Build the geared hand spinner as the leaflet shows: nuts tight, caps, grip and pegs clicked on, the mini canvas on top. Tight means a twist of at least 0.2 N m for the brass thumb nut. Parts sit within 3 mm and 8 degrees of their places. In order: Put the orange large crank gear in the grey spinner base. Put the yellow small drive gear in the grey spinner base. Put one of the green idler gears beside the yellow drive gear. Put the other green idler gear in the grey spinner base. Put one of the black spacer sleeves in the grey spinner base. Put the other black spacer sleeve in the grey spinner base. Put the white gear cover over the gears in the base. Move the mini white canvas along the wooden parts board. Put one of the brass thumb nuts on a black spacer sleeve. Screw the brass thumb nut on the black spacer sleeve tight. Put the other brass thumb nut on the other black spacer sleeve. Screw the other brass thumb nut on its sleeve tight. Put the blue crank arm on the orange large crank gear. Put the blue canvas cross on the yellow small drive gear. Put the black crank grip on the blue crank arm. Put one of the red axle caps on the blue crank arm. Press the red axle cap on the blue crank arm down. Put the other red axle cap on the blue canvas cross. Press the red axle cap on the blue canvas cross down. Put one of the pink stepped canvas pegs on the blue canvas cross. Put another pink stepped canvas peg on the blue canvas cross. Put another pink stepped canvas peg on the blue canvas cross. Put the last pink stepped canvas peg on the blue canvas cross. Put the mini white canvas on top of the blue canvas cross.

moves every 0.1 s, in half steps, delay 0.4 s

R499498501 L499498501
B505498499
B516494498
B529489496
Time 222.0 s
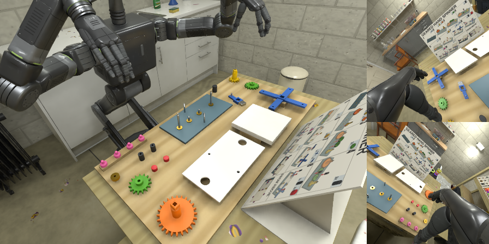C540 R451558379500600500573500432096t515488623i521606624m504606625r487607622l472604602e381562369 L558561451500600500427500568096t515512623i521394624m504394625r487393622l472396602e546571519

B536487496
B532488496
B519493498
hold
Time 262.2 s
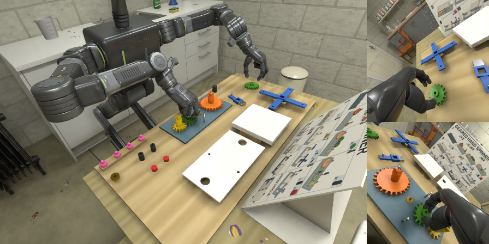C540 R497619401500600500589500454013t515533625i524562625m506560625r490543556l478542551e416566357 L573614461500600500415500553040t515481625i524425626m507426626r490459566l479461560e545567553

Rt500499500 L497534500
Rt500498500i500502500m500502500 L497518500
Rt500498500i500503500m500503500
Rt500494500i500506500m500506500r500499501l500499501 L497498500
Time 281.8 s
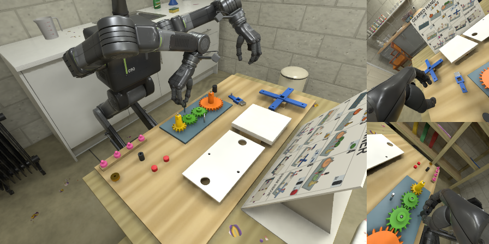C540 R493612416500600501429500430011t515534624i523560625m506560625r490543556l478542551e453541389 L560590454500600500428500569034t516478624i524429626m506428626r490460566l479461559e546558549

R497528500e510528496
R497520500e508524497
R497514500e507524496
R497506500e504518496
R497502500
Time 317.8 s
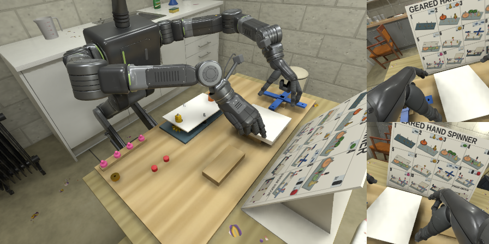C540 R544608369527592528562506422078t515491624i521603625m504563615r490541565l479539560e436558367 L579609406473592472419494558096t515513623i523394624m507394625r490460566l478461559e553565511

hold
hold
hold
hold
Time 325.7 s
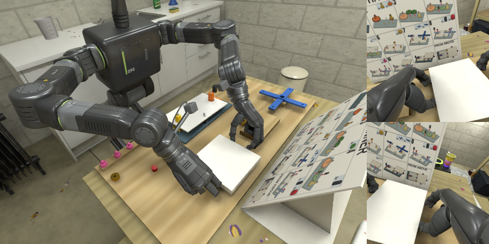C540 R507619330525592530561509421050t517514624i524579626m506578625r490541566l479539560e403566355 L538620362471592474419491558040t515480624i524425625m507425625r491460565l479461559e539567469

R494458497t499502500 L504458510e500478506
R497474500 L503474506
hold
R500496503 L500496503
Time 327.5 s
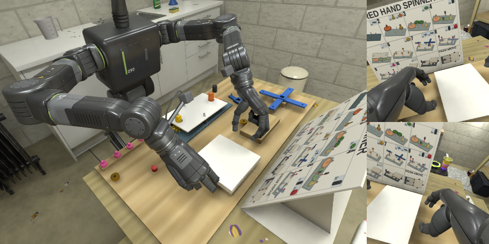C540 R505611328525592530561509421048t515515624i524578626m506579625r490541566l479539560e401563355 L541611365471592474420491559046t515484624i523423625m507422625r491460566l479461559e541563473

R379496526480490514500t500499500 L509498537496578482500
R376496526482490516500t500499500i500501500 L509500537494578480500e506530511
R376496529482490516500 L509500537494578480500
R376496529482488516500 L507500538494578480500
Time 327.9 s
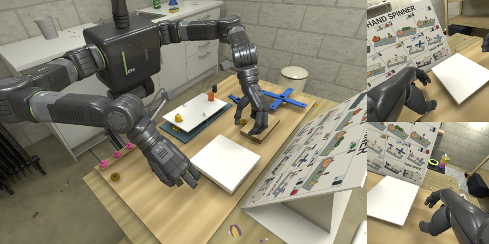C540 R488610331520595523563506423042t515519624i524575626m506576625r490541566l478539559e383562356 L543611373472595485453500588046t515484624i523423625m507422625r491460566l479461559e546568482

R379500529482490516500 L505502538497578480500
R381506526483490514500 L507502538496578479500
R393514523486492511500 L506500540494578480500
R421526518489494509500 L509504545496578482500
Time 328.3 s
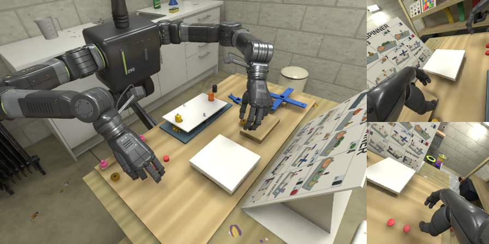C540 R465610335510599512568502426043t515518624i524576626m506575625r490541566l479539559e363564361 L545611380479598495501506600046t515484624i523423625m507422625r491460566l479461559e547574484

R455532512 L507508547496576482500e489494477
R483524506 L510518541498560484500
R494510503 L509524534497540489500
L504520521500520494500
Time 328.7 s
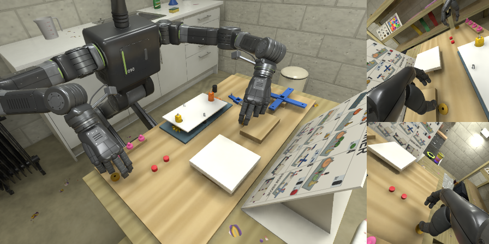C540 R443612339502600502572500430043t515518624i524576626m506575625r490541566l479539559e346571370 L546612387490600500550505586046t515484624i523423625m507422625r491460566l479461559e545576480

hold
hold
hold
hold
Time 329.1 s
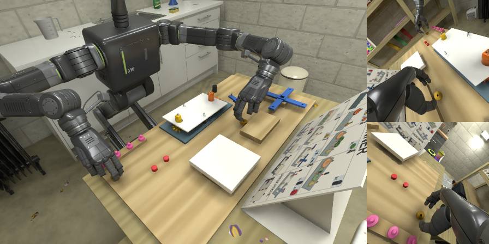C540 R439616340500600500572500431043t515518624i524576626m506575625r490541566l479539559e344572372 L548616394499600500577501564046t515484624i523423625m507422625r491460566l479461559e545577479

hold
R500516503
R499534501
R499544501
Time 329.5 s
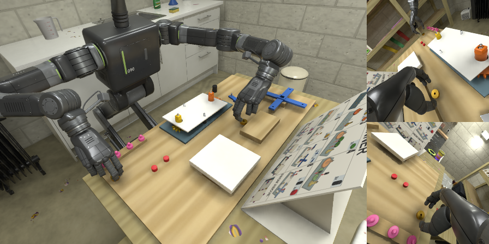C540 R439616340500600500572500431043t515518624i524576626m506575625r490541566l479539559e344572372 L548616395500600500578500562046t515484624i523423625m507422625r491460566l479461559e545576479

R499536501
R500520503
hold
R500498503
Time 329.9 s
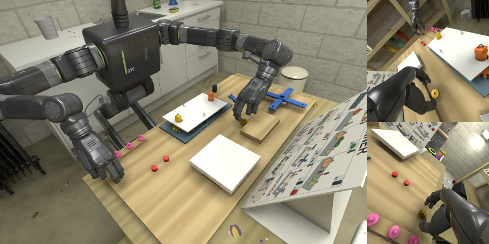C540 R439622339500600500572500431043t515518624i524576626m506575625r490541566l479539559e344573372 L548616395500600500578500562046t515484624i523423625m507422625r491460566l479461559e545576479

hold
hold
Rt500505500i500494500m500495500
hold
Rt500505500i500494500m500495500
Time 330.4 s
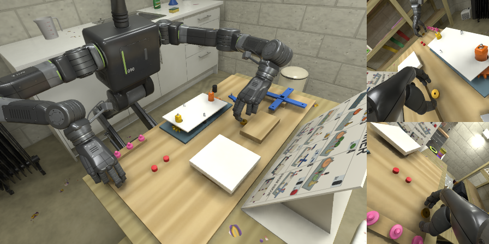C540 R439624339500600500572500431043t515518624i524576626m506575625r490541566l479539559e344573372 L548616395500600500578500562046t515484624i523423625m507422625r491460566l479461559e545576479

Rt500504500i500494500m500495500
Rt500504500i500494500m500495500
Rt500504500i500494500m500495500
Rt500504500i500494500m500495500
Rt500504500i500494500m500495500
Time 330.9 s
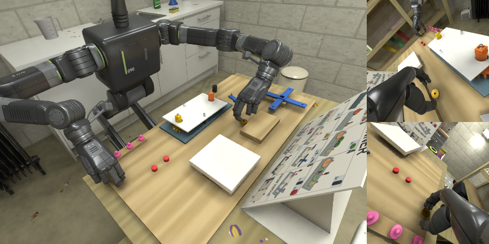C540 R439624339500600500572500431031t515523624i524568626m506569625r490541566l479539559e344573372 L548616395500600500578500562046t515484624i523423625m507422625r491460566l479461559e545576479

Rt499500500i500499499m500495500
Rt500502500i499497499m500499500
Rt501507499i499495499m500499499
Rt501512497i499493499m500497498r500500497l500500498
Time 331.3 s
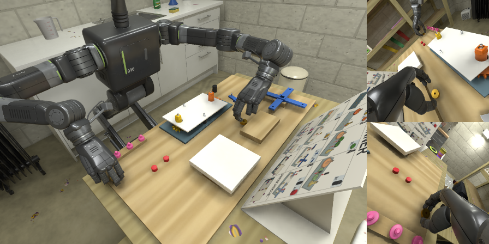C540 R439624339500600500572500431022t515526625i524562626m506563626r490541566l479539559e344573372 L548616395500600500578500562046t515484624i523423625m507422625r491460566l479461559e545576479

Rt501513497i499493498m500496498
Rt501513497i499492498m500495498l500500497
Rm500494498r500500497
Rl501500498
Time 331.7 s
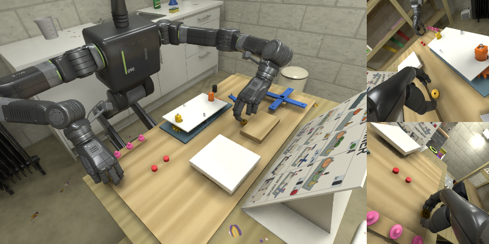C540 R439624339500600500572500431020t515527625i524561626m506562625r490541565l479539559e344573372 L548616395500600500578500562046t515484624i523423625m507422625r491460566l479461559e545576479

Rt502513497r499500497l501501498
R500494503r499500497l500501498
R501472504l500500498
R504444510t502514496i498492497r500501497l500500498
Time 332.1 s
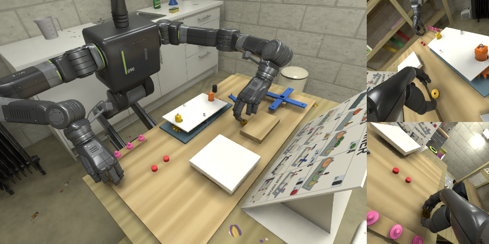C540 R439624339500600500572500431019t515527625i525560626m506562625r491541561l479540556e344573372 L548616395500600500578500562046t515484624i523423625m507422625r491460566l479461559e545576479

R519418527
R531408548
R551422573r500501499l500501499 L500498503
R564444591e561456464 Le500500494
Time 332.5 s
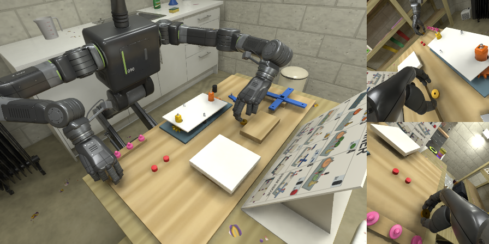C540 R440620340500600500572500431019t515527625i525560626m506562625r490541558l479540553e344572372 L548616394500600500578500562046t515484624i523423625m507422625r491460566l479461559e545576479

R571470604
R573482606
R573492608
R576494608e617442467
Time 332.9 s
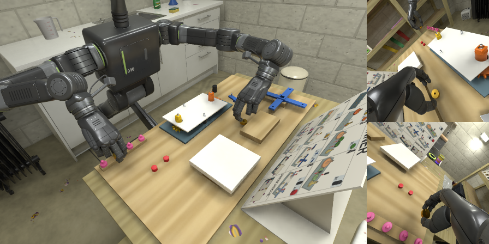C540 R448606352500600500572500431019t515528624i524560626m506562625r490542556l478541552e351567367 L548616395500600500578500562046t515484624i523423625m507422625r491460566l479461559e545576479

R574494610
R576494608
R573494608
R574494607
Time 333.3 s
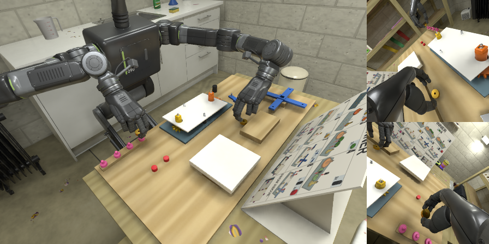C540 R462604371500600500572500431019t515528624i524560626m506562625r490542556l478541551e369558360 L548616395500600500578500562046t515484624i523423625m507422625r491460566l479461559e545576479

R574494607t503513497r500501499e649454523
R573496606e646458537
R570504606e642466547
R563512596
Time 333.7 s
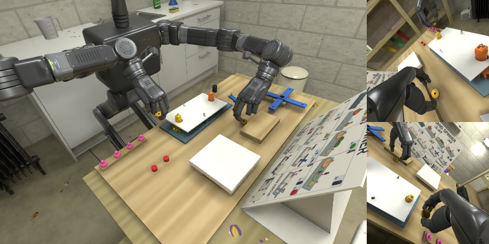C540 R476603391500600500572500431019t515528624i524560626m506562625r490542556l478541551e397548358 L548616395500600500578500562046t515484624i523423625m507422625r491460566l479461559e545576479

R546526570
R527532541
R510524515
Rt502510497i499494498m500496498
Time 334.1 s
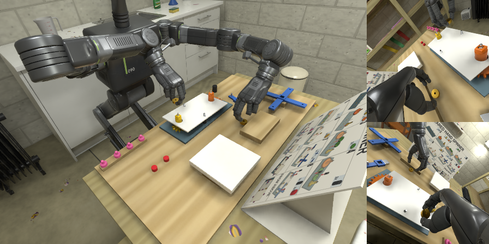C540 R489604410500600500572500431019t516527625i524560626m506562625r490543556l478541551e423541367 L548616395500600500578500562046t515484624i523423625m507422625r491460566l479461559e545576479

hold
Rr499500500
Rt501511498
hold
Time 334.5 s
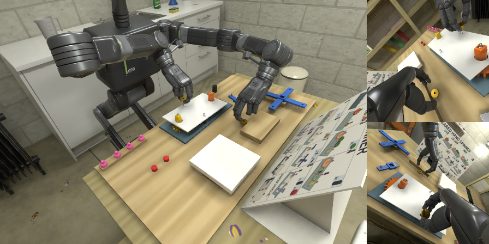C540 R493609416500600500572500431019t516527625i525560626m506562625r490543556l478541551e431543370 L548616395500600500578500562046t515484624i523423625m507422625r491460566l479461559e545576479

hold
hold
hold
hold
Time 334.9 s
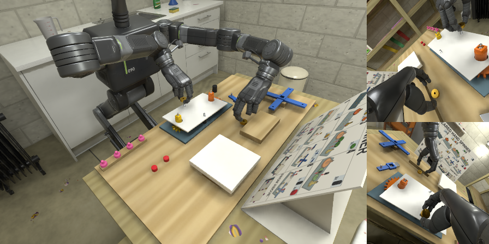C540 R493609416500600500572500431019t516527625i525560626m506562625r490543556l478541551e431543369 L548616395500600500578500562046t515484624i523423625m507422625r491460566l479461559e545576479

R497498500
R496500499
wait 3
R500498500
R501500499
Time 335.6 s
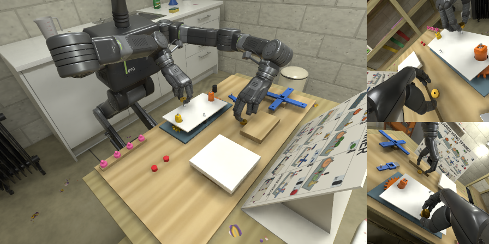C540 R493609415500600500572500431019t516527625i525560626m506562625r489543556l478541551e431543369 L548616395500600500578500562046t515484624i523423625m507422625r491460566l479461559e545576479

R503504500
R501508501
R499510501
R499508501
R497508500
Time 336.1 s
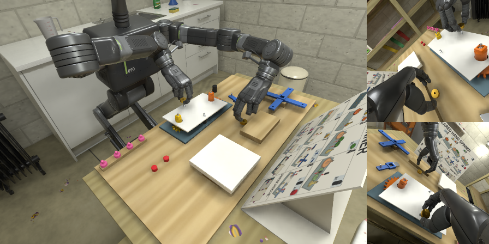C540 R493610415500600500572500431019t516527625i525560626m506562625r489543556l478541551e431543369 L548616395500600500578500562046t515484624i523423625m507422625r491460566l479461559e545576479

R499508501
R499508501
R499508501
R497508500
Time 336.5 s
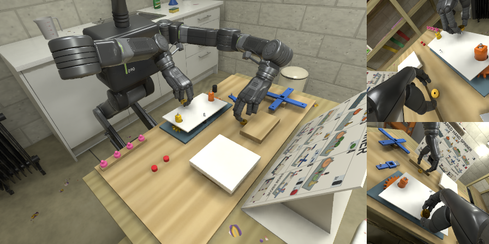C540 R493612415500600500572500431019t516527625i525560626m506562625r489543556l478541551e432544369 L548616395500600500578500562046t515484624i523423625m507422625r491460566l479461559e545576479

hold
hold
Rt500512497m500496499
Rt500513497
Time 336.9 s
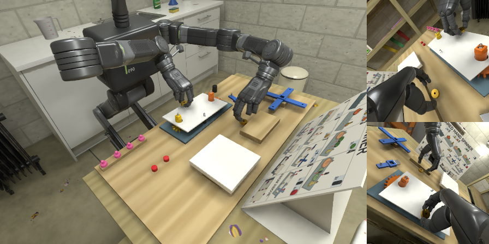C540 R493613415500600500572500431019t516527625i525560626m506562625r489543556l478541551e432546369 L548616395500600500578500562046t515484624i523423625m507422625r491460566l479461559e545576479

Rt501515496i498493498m500495498
Rt500507498i499497499m500497499
Rt500499500i501500500m500500499
Ri500501500m500501500
Rt500499500i500502500m500502500
Rt500498500i500502500m500503500
Rt500497500i500503500m500503500
Rt500492499i500511499m500508500r500500503l500499502
Rt499494500i499511500m500508501r500499504l501498505
Rt499498500i499508500m500506500r500498507l500499504
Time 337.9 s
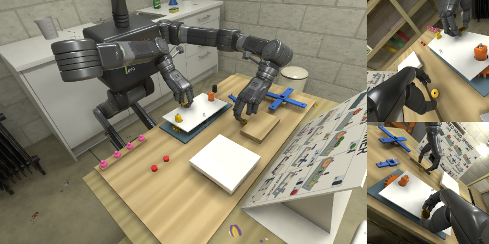C540 R493614415500600500572500431023t516525625i525562626m507563625r489543556l478541551e432546369 L548616395500600500578500562046t515484624i523423625m507422625r491460566l479461559e545576479

Ri499502500
R508496500500498500500m500501500r500501503l500500502
R524494501500496500500t500501500r500500502
R535492496500494500500r500500502l501500502
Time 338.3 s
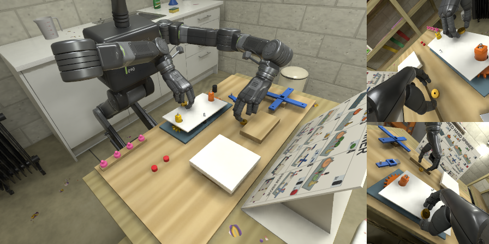C540 R493614415500600500572500431039t516518624i525573625m507572625r490542559l478540555e432546369 L548616395500600500578500562046t515484624i523423625m507422625r491460566l479461559e545576479

R537494491500492500500r500499502l501500502
R530496481500492500500
R521498476500492500500t500507499
R513498470499494499500t498509499l500499501
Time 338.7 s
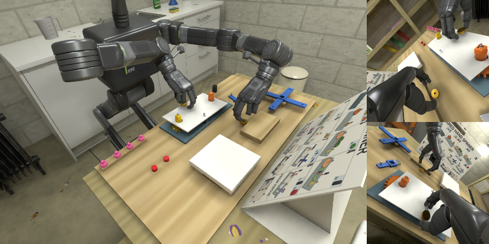C540 R496614415500600500573500432039t515519625i524573625m507573625r490541564l478540557e434546369 L548616395500600500578500562046t515484624i523423625m507422625r491460566l479461559e545576479

R500498469499494499500t495511499
R489498472499492499500t492510499
R479500476500492500500t489507499
R473500487500492500500t490501499
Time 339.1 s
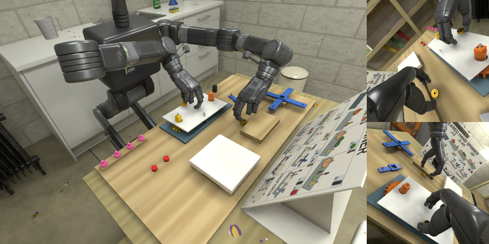C540 R501613413499600500577501436044t520515625i524573625m507573625r490540566l479540559e432547368 L548616395500600500578500562046t515484624i523423625m507422625r491460566l479461559e545576479

R472498500500492500500t496497500
R475498511500490500500t500495501
R479498519500492500500t503495501
R486498526500492500500t504494501
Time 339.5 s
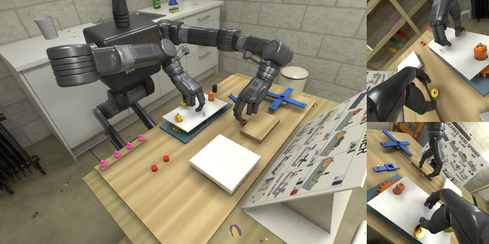C540 R500613408500600500579500439032t514526624i524573625m507573625r490540566l478539560e427548365 L548616395500600500578500562046t515484624i523423625m507422625r491460566l479461559e545576479

R493498530500492500500t504493501
R504498532500492500500t506493501
R514498531500492500500t508495501
R524498521500492500500t509499500
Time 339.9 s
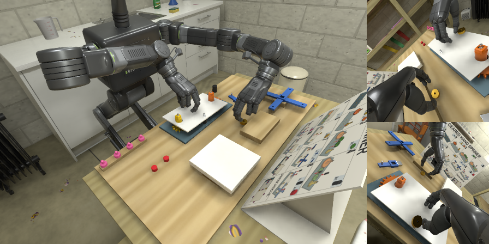C540 R496613409500600500582500443033t511525624i524573625m507573625r490540566l478539560e425548364 L548616395500600500578500562046t515484624i523423625m507422625r491460566l479461559e545576479

R530498510500494500500t508504500
R528498497501494499500t506507500
R525498489501494499500t503510500
R518498479501494499500t500511499
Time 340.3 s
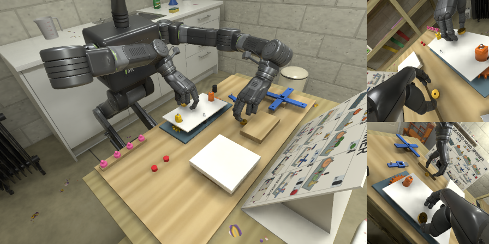C540 R496614414499600500585500448045t513513625i524573625m507573625r490540566l478539560e428548366 L548616395500600500578500562046t515484624i523423625m507422625r491460566l479461559e545576479

R508498474500492500500t496511499
R496498473499492499500t494508499
R486500477499492499500t492504499e469498486
R476500485500492500500t492500500
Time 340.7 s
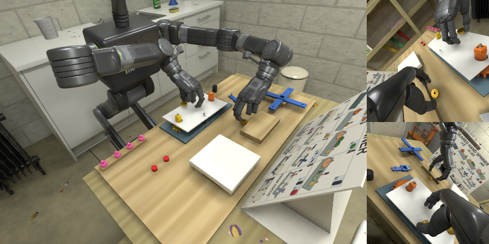C540 R502614414500600500588500452043t522515625i524573625m507573625r490540566l478539560e429549366 L548616395500600500578500562046t515484624i523423625m507422625r491460566l479461559e545576479

R473500496500492500500t494497500
R472500506500492500500t495494501
R473500516500492500500t497491501
R480498523500492500500t500491501
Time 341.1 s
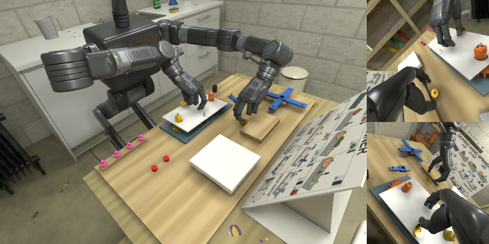C540 R501614409500600500590500456031t518528623i524573625m507573625r490540566l478539560e424549364 L548616395500600500578500562046t515484624i523423625m507422625r491460566l479461559e545576479

R489498528500492500500t501490502
R500498531500492500500t504492502
R510498530500494500500t506495501
R520498522500494500500t507499500
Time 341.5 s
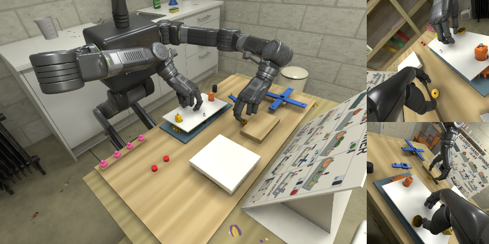C540 R497614410500600500592500461032t511526623i524573625m507573625r490540566l478539560e421549362 L548616395500600500578500562046t515484624i523423625m507422625r491460566l479461559e545576479

R526498514500494500500t505503500
R530498504500492500500t505507500
R528498494500492500500t504510500
R524498484500492500500t501513499
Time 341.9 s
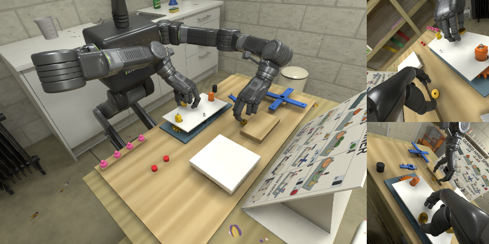C540 R497614415500600500594500465045t512513625i524573625m507573625r490540566l478539560e424549364 L548616395500600500578500562046t515484624i523423625m507422625r491460566l479461559e545576479

R515498476500494497500t498515499
R504498470499494499500t494513498
R491498472499492499500t492508499
R479498479500492500500t491502499
